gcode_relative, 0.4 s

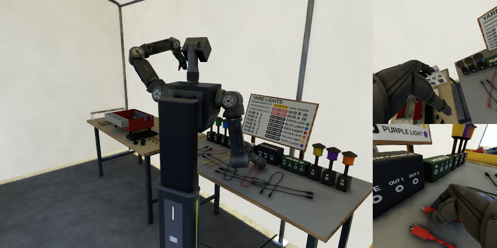R 453 -316 833, 60 -1 -80, -1 -100 0, 2, tips 13 28 104, 13 47 105, 5 38 53, -8 34 48, -18 34 43. L 480 306 1446, 0 0 -100, -100 0 0, 81, tips 13 10 103, 18 -89 104, 3 -90 105, -11 -90 102, -24 -88 86. Base. Camera -1125 -606 1570, 84 46 -28, 48 -88 0

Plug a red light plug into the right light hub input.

T1 G91 G1 X-4.2 Y-13.8 Z23.5 A1.6 B-0.1 C-2.1 S0.0
